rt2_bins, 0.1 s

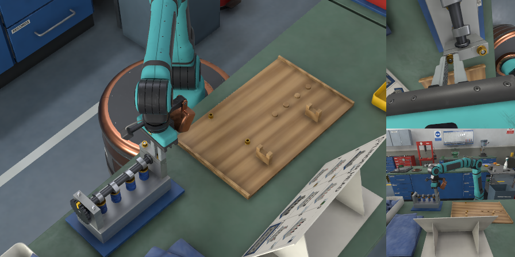R 323 -643 167, 0 0 -100, -92 40 0, 12. Camera 888 -1549 1533, -29 57 -77, 90 43 -2

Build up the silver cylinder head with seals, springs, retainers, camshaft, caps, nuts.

0 128 128 128 128 127 93 255
